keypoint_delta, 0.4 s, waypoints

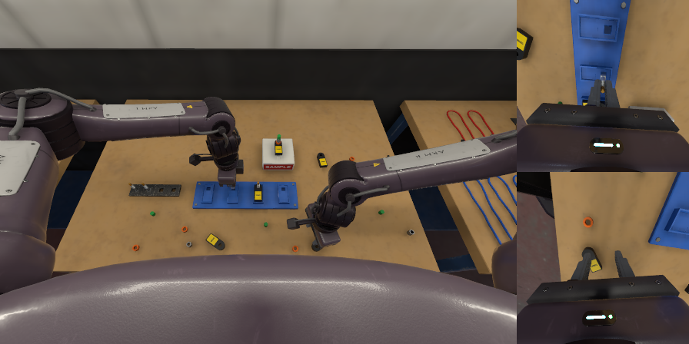R 168 649 160, 0 100 0, -24 0 97, 44. L -90 623 325, 0 100 0, 1 0 100, 8. Base. Head 0 60. Camera 702, 0 86 50, 100 0 0

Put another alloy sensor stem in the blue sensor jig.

R527515475518499508482499493 L501499500500500492500500508 B500500500 E501500
